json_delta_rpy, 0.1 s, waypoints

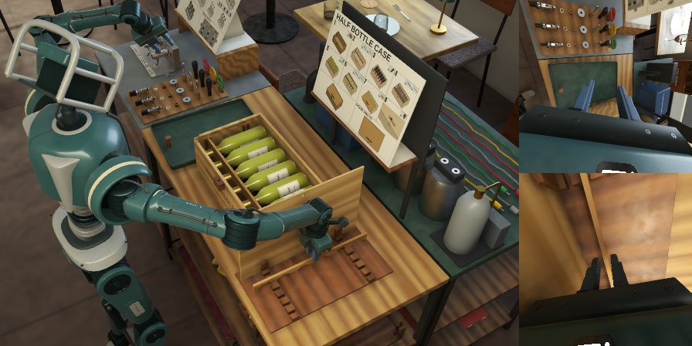R 495 -466 75, 1 4 -100, -13 -99 -4, 20. L 488 354 391, 52 11 -84, 80 -41 44, 40. Base. Camera -240 -1199 1483, 41 56 -72, 81 -59 0

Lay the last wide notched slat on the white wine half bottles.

{"right": {"position": {"x": 1.1, "y": -0.2, "z": -1.5}}, "left": {"position": {"x": -0.3, "y": 0.0, "z": -0.6}, "rotation": {"roll": -0.1, "pitch": -0.2, "yaw": -0.1}}, "base": {"forward": 0.0, "left": -0.2, "turn_left": 0.1}}
